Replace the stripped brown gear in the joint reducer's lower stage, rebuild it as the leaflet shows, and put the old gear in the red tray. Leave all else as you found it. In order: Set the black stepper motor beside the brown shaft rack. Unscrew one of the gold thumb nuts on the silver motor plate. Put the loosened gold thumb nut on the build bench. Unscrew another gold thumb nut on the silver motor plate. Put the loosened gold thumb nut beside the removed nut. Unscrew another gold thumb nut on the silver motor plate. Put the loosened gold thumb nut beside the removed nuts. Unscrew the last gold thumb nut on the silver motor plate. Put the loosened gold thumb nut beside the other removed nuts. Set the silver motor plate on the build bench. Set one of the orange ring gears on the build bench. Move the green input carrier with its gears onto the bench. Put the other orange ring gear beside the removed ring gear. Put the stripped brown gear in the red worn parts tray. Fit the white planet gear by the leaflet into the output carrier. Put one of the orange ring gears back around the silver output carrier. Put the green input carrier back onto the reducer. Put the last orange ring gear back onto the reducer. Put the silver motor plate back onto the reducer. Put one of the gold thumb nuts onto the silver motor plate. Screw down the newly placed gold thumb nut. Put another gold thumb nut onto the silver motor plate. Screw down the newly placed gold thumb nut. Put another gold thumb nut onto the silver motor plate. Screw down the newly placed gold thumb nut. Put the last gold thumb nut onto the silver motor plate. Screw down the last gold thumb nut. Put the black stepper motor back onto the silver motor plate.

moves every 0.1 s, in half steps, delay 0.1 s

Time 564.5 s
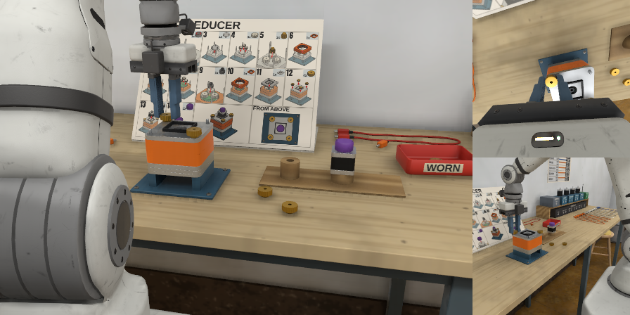C520 R466558452500600501593501463024e462453370

hold
hold
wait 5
R500496500500526500500
R500496500500556500500
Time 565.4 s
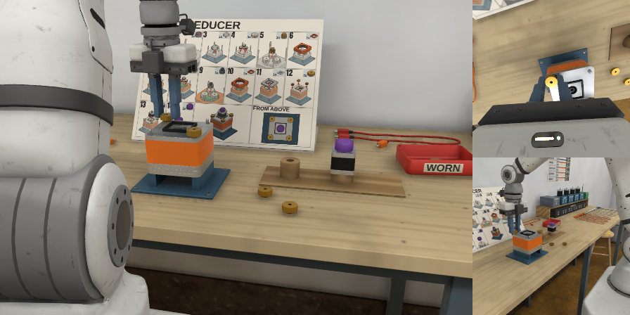C520 R466558452500600501592501462024e462453371

R500498500502580500500
R500498500502592500500
R498498500500598500500
R498498500500600500500
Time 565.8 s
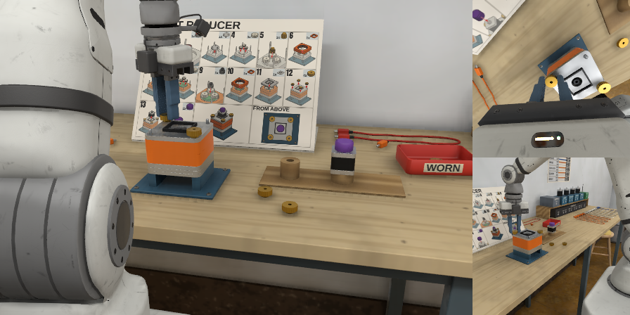C520 R466558452500600501563501423024e462453370

R498498502500600500500
R498498502500598500500
R498498502500598500500
R498498502502598500500
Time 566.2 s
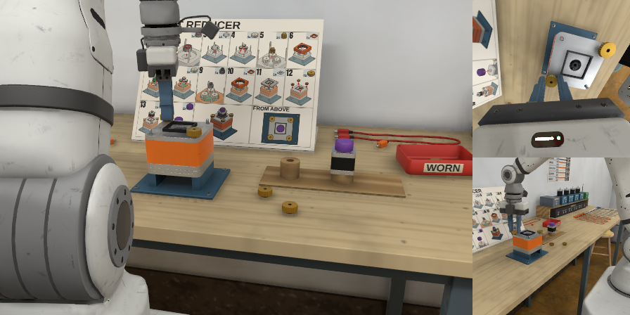C520 R466558451501600501499501400024e462453371

R498498504502594500500
R498498504502588502500
R498498504502586502500
R497498506502584500500
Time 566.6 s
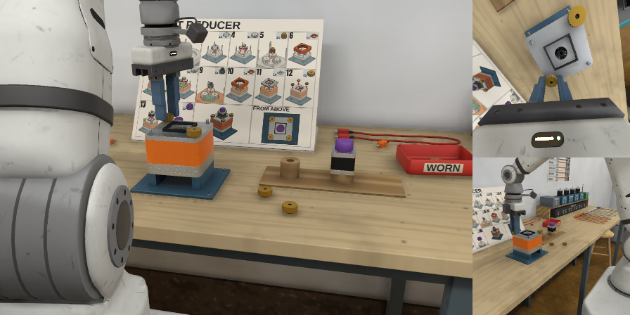C520 R466558451502600500437501422024e462453371

R499498506500580500500
R499498506502574500500
R499498506502566500500
R499498506502558500500
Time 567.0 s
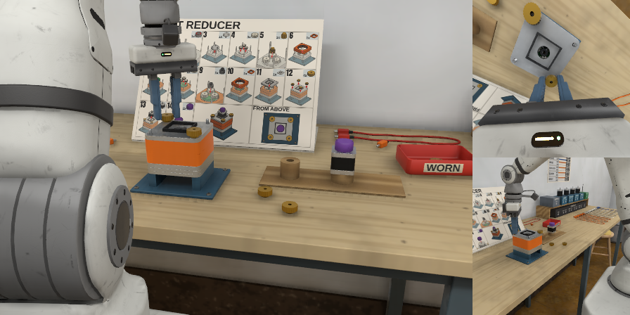C520 R466558451502600499405501467024e462453371

R499498506502542500500
R499498506502528500500
R500500500500496500500
hold
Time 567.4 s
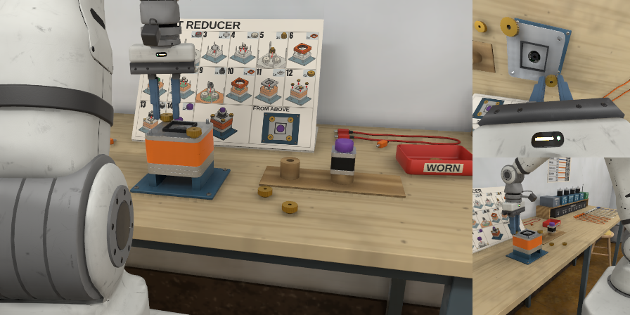C520 R466558451501600498400501498024e462453371

hold
hold
hold
R500500500500504500500
R500500500500510500500
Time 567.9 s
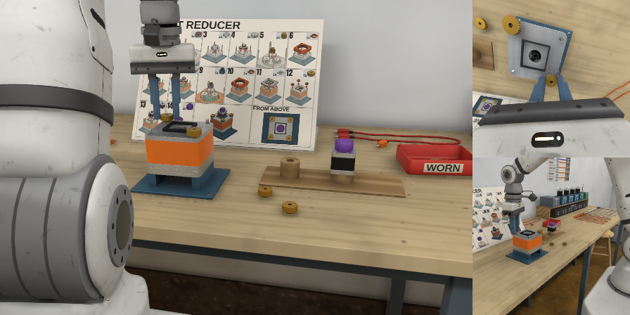C520 R466558451501600498400501493024e462453371

R500500500500514500500
R500500500500516500500
R500500500500512500500
R500500500500508500500
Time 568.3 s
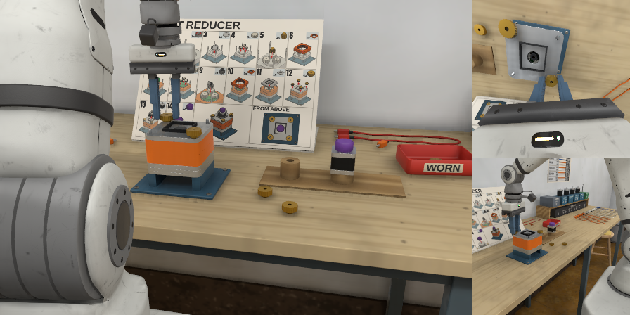C520 R466558451501600498400501501024e462453371

R500500500500506500500
R500500500500506500500
R500500500500508500500
hold
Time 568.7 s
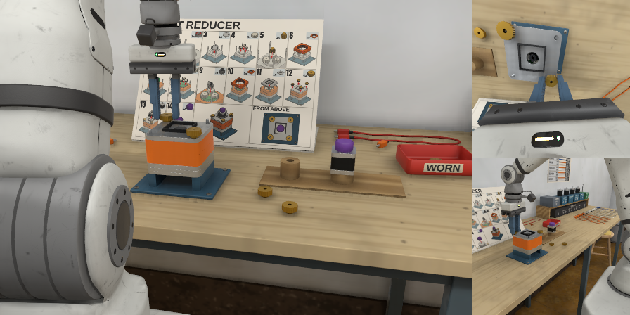C520 R466558451501600498400501504024e462453371

R500500500500506500500
R500500500500506500500
R500500500500508500500
hold
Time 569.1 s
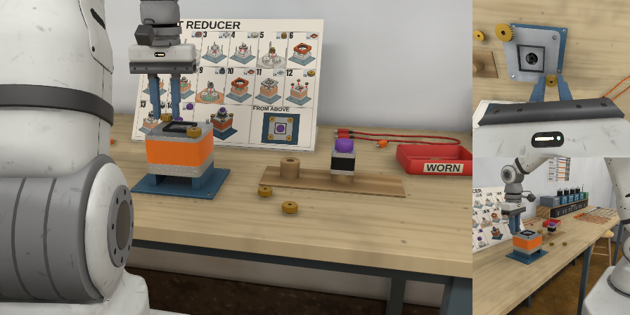C520 R466558451501600498400501508024e462453371

R500500500500506500500
R500500500500506500500
R500500500500508500500
R500500500500508500500
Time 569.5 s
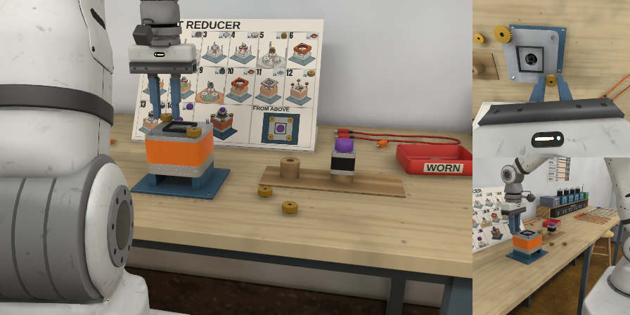C520 R466558451501600498401501511024e462453371

R500500500500498500500
hold
hold
hold
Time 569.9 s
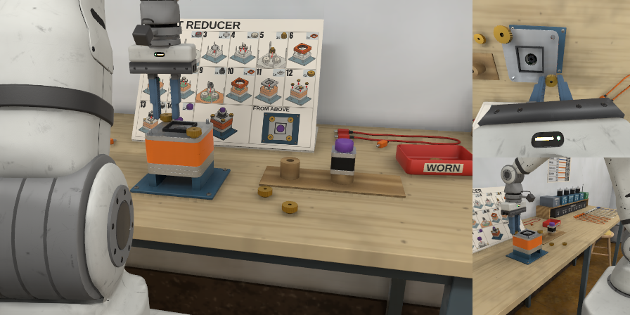C520 R466558451501600498401501511023e462453371

hold
R500500500500500500515
R500500500500500500512
hold
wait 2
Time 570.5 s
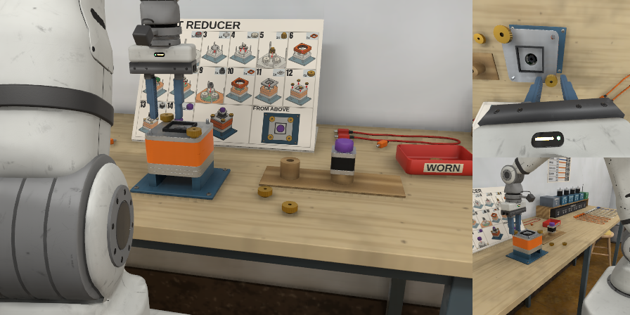C520 R466558452501600498401501511035e462453371

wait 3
R500484500500502500505
R502470498
R516460488500502500500
R533464474500502500500
R558478454500504500500
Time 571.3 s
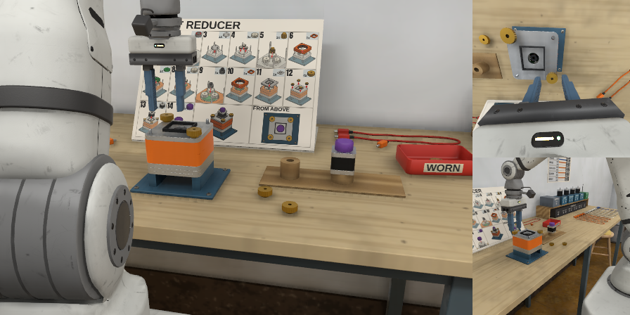C520 R467553451501600498401501512040e462452368

R573492442502504500500
R580502437500504500500
R580502437500504500503
R580504439500504500500
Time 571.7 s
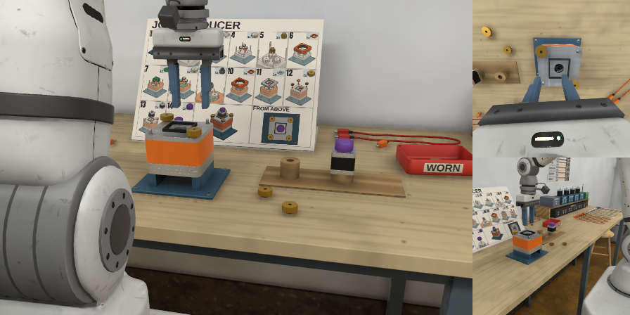C520 R480550440500600499401501515040e466448359

R582504437500504498500
R582506437498504498494
R582504437498504498500
R582506437500504500500
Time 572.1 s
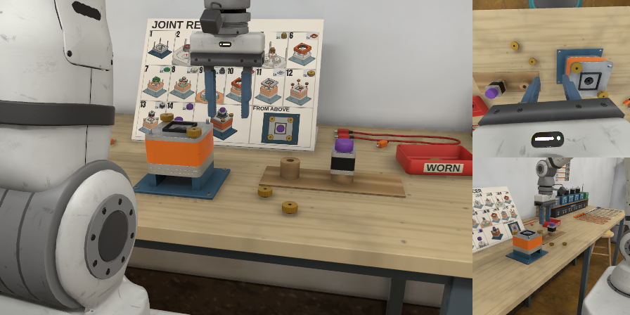C520 R497551428501600499402501517043e468447351

R580508435500504500500
R576522438500504498500
R565540445500504498500
R542566465500504498500
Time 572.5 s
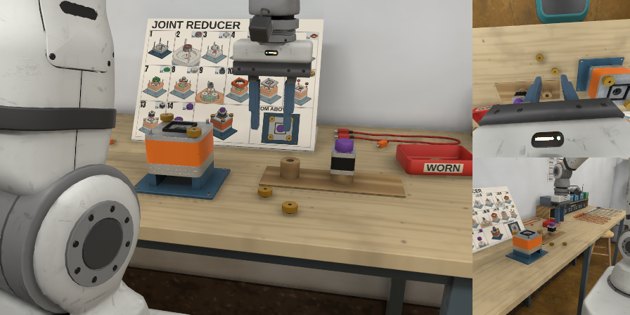C520 R513553415500600499402500520037e471446347

R520588484
R504592496498502500500
R500580498
R500560498500502498500
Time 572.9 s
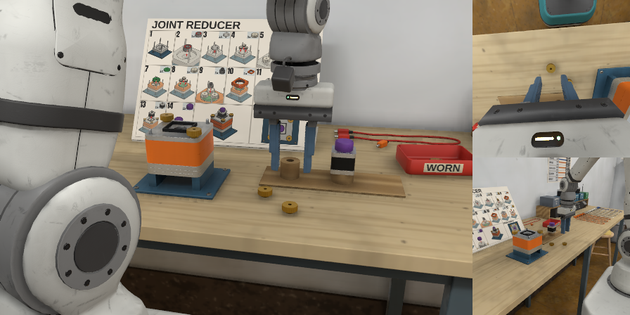C520 R519569410500600499403500522037e477448353

R500542500
R500522500
R500508500
hold
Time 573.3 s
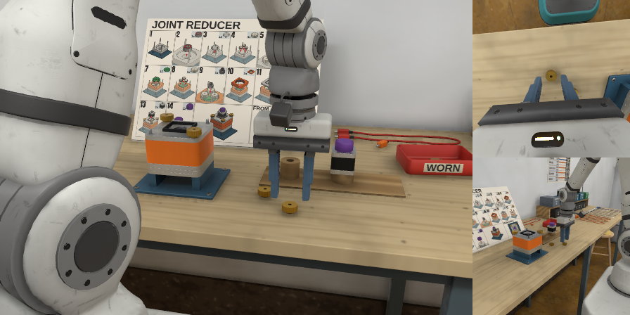C520 R519579410501600499403501523037e481451359

hold
hold
hold
R500506500
R500512500
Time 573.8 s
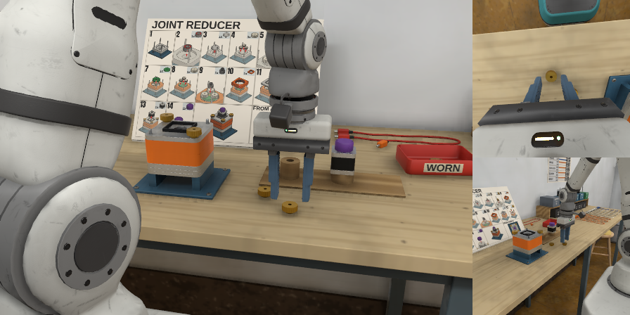C520 R519579410501600499403501523037e481451359

R500516498
R500514498
R500514498
R500514500
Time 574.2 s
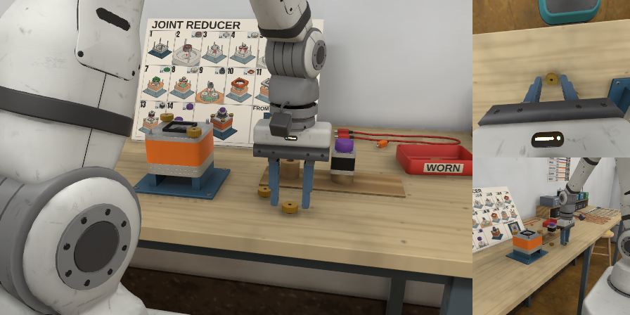C520 R519582409501600499403501523037e483451360

R500510500
hold
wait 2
R500500500500502500495
hold
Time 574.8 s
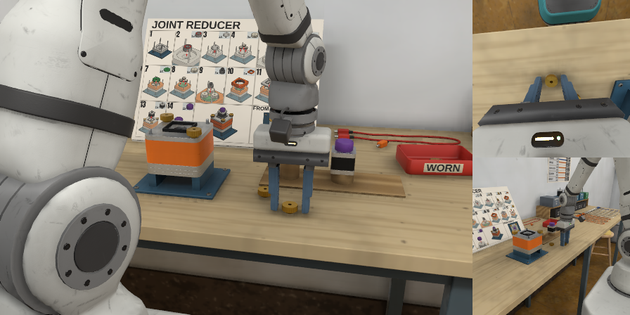C520 R519584409501600499403501523037e484452362

hold
R500500500500500500495
hold
R500500500500500500495
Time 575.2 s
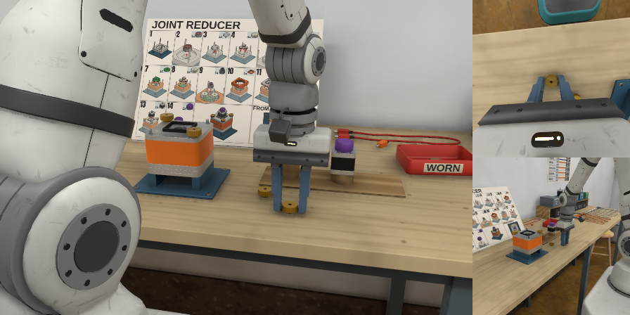C520 R519584409501600499403501524028e484452362

hold
R500500500500500500495
hold
R500500500500500500495
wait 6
R502486500500498500500
R502470500500496500500
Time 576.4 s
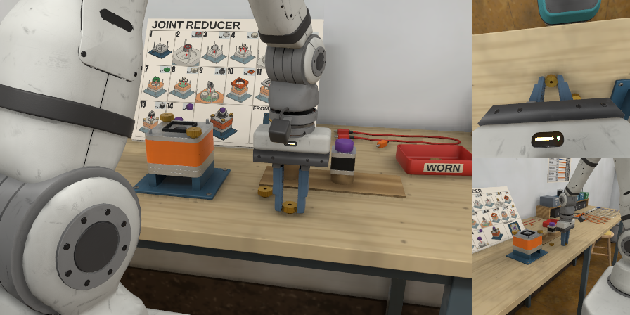C520 R519584409501600499403501524024e484452362

R500448500500494500500
R498434502500492500500
R491428507500482500500
R483434510500470502500
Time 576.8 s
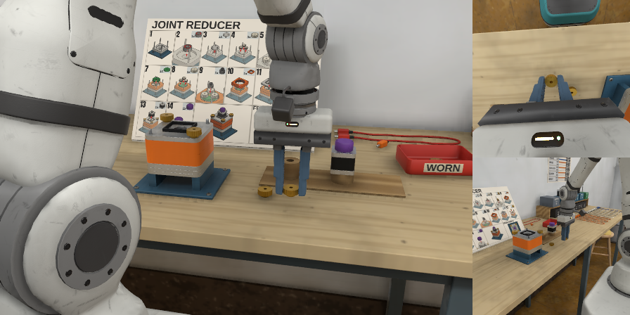C520 R519575410501600499402501520024e479449356

R477452511500462502500
R475466509500460500500
R473478509500460500500
R471480509500460500500
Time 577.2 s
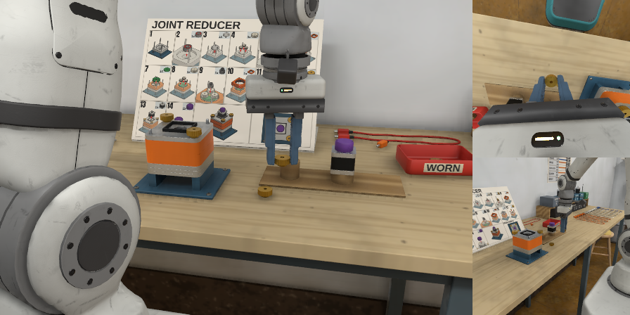C520 R515564412501600500400501496024e474447350

R473482511500460500500
R473482511500460500500
R473482511500460500500
R473484509500460502500
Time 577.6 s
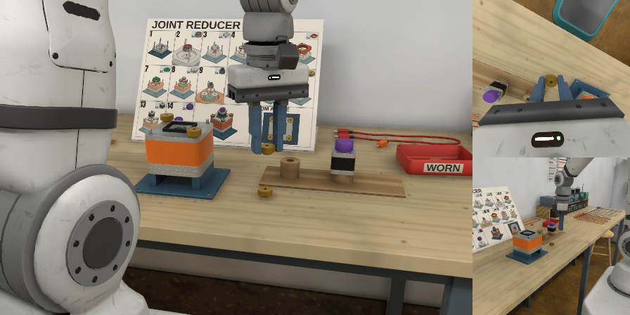C520 R509560414501600500405501468024e471446348

R473484509500460502500
R473482511500462500500
R472480513500462500500
R473480511500460500500
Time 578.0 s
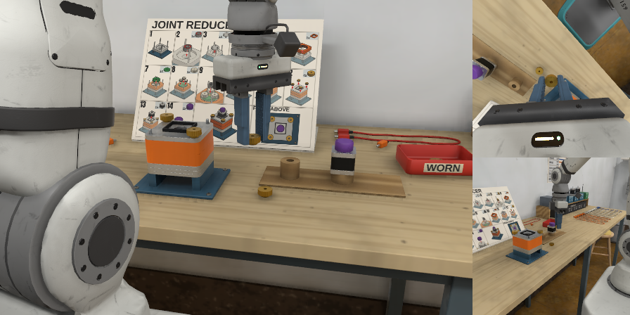C520 R503557415501600500418501443024e468446346

R473482511500460500500
R473484511502460500500
R473484511500460502500
R473484509500460502500
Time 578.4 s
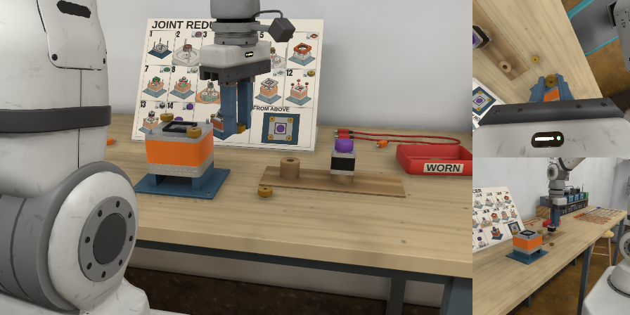C520 R497553418501600501437501422024e466445345

R473484509500460500500
R473486511500460500500
R473488511500460500500
R472492513500462500500
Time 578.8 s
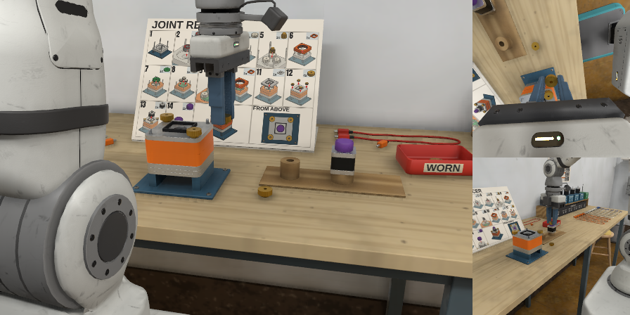C520 R492550420501600501462501407024e465445343

R471494511502462500500
R473496511500460500500
R473498511500460500500
R472500513500460502500
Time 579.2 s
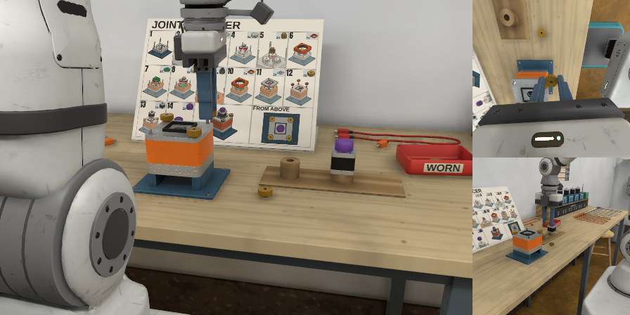C520 R486549422501600501489501401024e464445343

R472502513500460502500
R472502513500460500500
R470502513500460500500
R471500511502460500500
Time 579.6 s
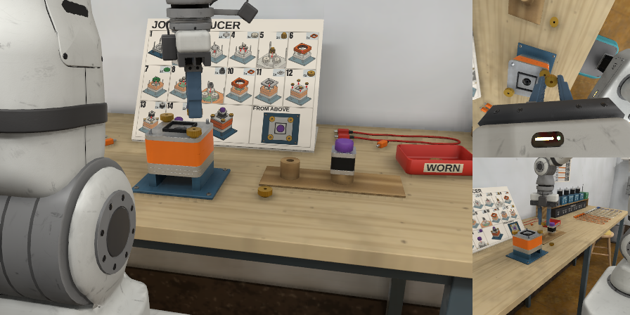C520 R481549424500600501518501402024e463445345

R471500511502460500500
R468502512500462500500
R468502512500462500500
R472502515500460502500
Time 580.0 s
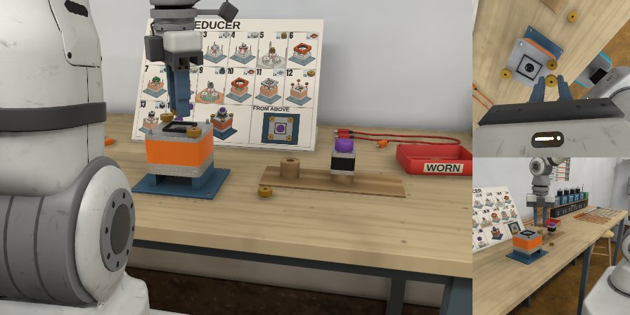C520 R474549427500600501545501411024e463445346

R472500513500460502500
R470502513500460500500
R471504511500460500500
R473506511500460500500
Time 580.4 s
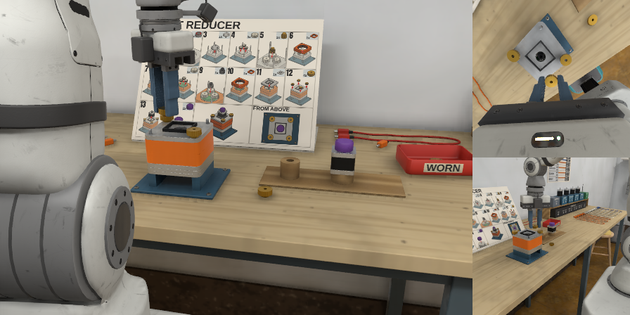C520 R468550430500600501571501429024e461446349

R475508511500460500500
R477510509500462500500
R483514504500466500500
R490518503500470500500
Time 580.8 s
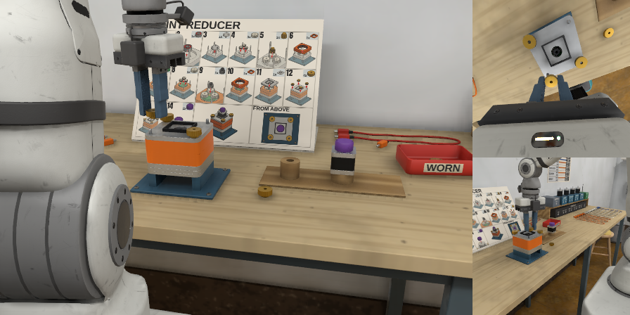C520 R463551432500600501586501449024e461446351

R494520501502476502500
R498518502502484502500
R500510500500492500500
hold
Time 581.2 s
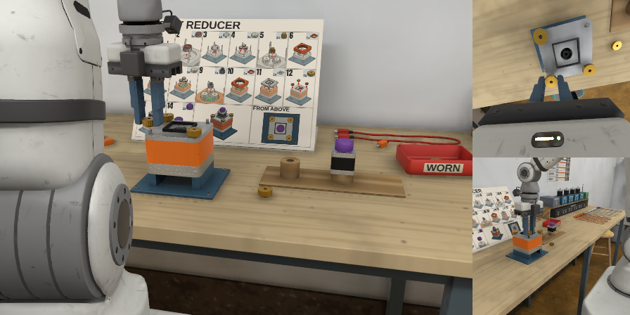C520 R462555432499600501593502464024e461447353

hold
R500500498
hold
R500500500
hold
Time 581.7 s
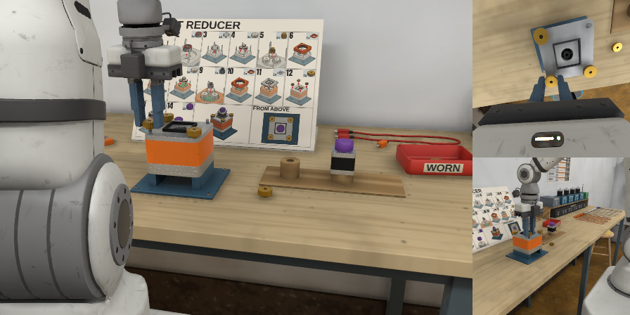C520 R462556432499600501594501466024e461447353

R500500500
R500502500
hold
R500502500
R500502500
R500504500
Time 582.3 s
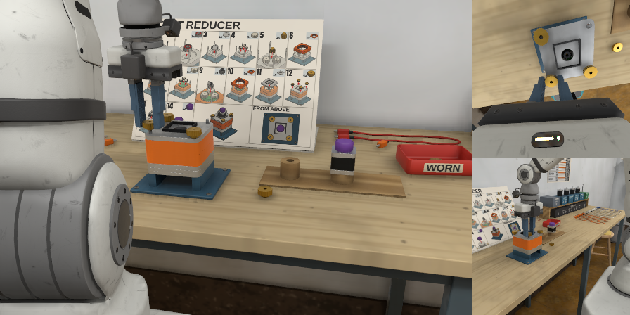C520 R462556432499600501594501466024e461447354

hold
R500502500
hold
R500502500
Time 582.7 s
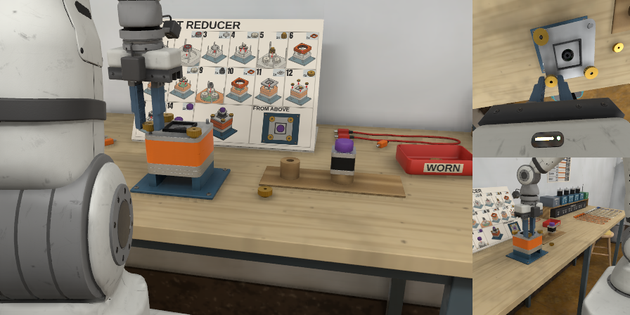C520 R462557432499600501594501466024e461447354

R500502500
R502502500
R500500500
hold
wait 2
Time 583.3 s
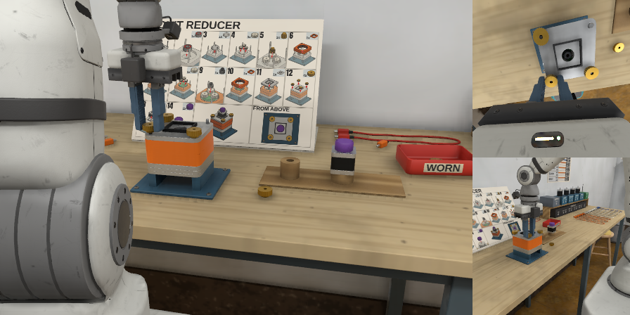C520 R462557432499600501594501466024e461447354

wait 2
R502500500500532500500
R502500500500566500500
R502500500500592500500
R502500500500602500500
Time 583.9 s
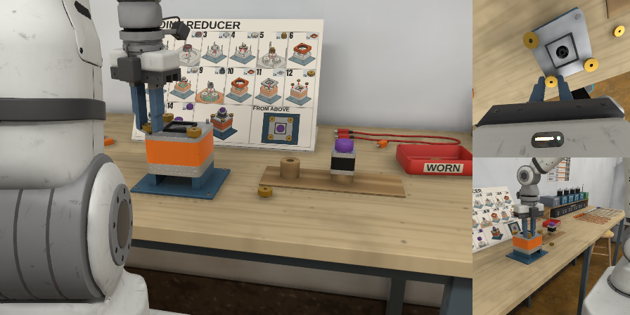C520 R462557432499600501580501440024e461447354

R502500500500608500500
R502500500500610500500
R502500500500612500500
R502500500500612500500
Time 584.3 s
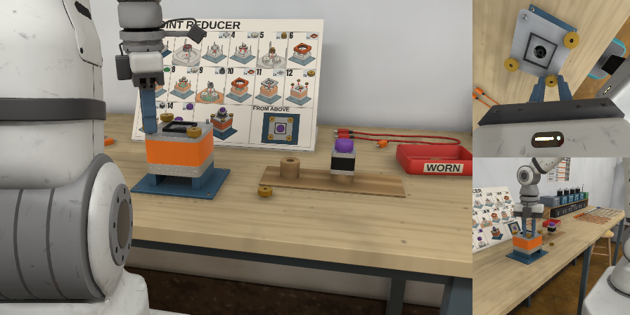C520 R461557432500600501517501401024e461447354

R502500500500612500500
R502500500500610500500
R502502500500610500500
R502502500500610500500
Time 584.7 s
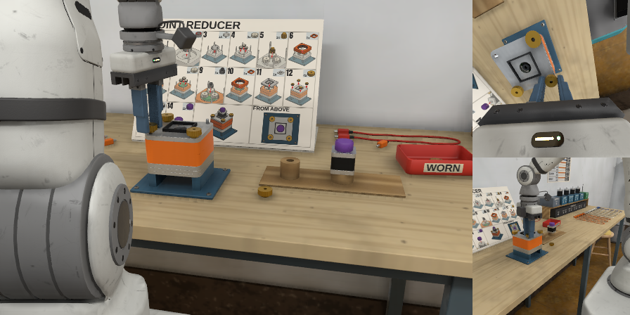C520 R461557433501600501443501418024e461447354

R502502500500612500500
R502502500500612500500
R502502500500610500500
R502502500500610500500
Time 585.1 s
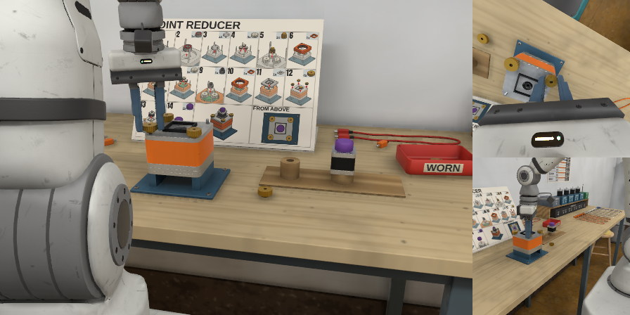C520 R461557433501600500402501482024e461447354

R502502500500612500500
R502502500500612500500
R502502500500610500500
R502502500500610500500
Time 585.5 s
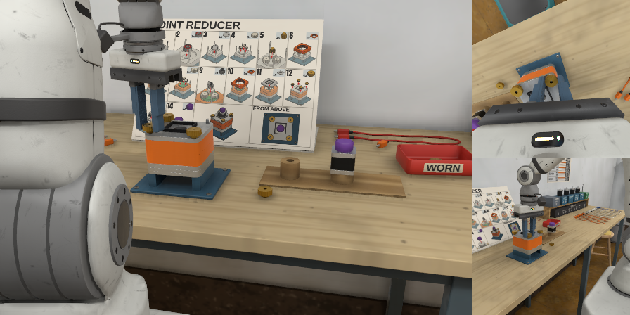C520 R461558433501600499417501556024e461447354

R502502500500612500500
R502502500500612500500
R500502500500610500500
R500502500500610500500
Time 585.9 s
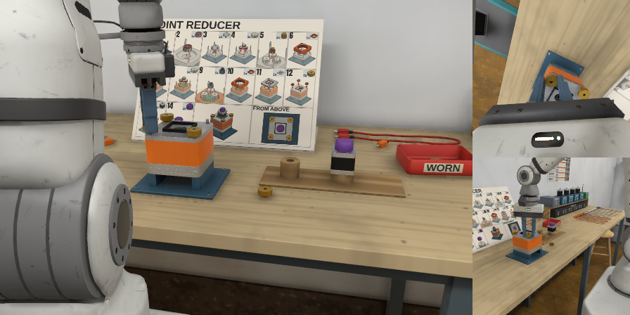C520 R462558433500600499481501598024e461447354

R500502500500610500500
R500502500500612500500
R500502500500612500500
R500502500502610500500
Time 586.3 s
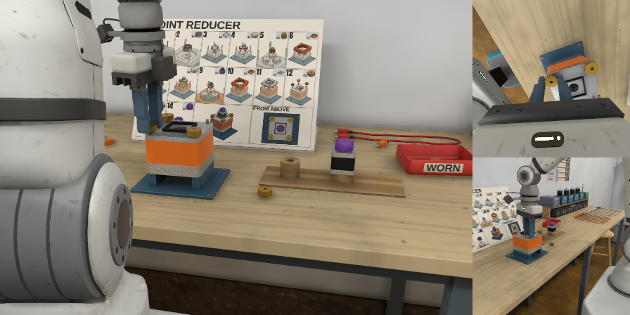C520 R462558433499600499555501584024e461447354

R500502502500600500500
R502502502500584500500
R502502502500552500500
hold
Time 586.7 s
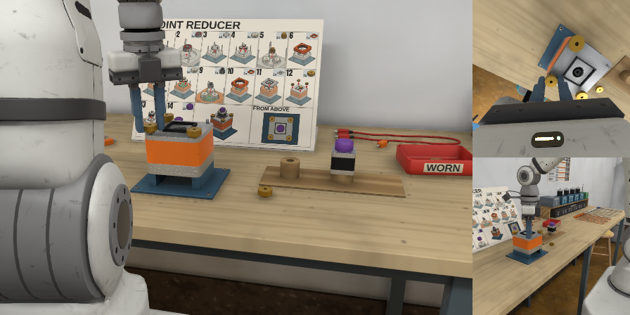C520 R462558432499600500594501533024e461447355

hold
hold
R500500500500500500500
hold
hold
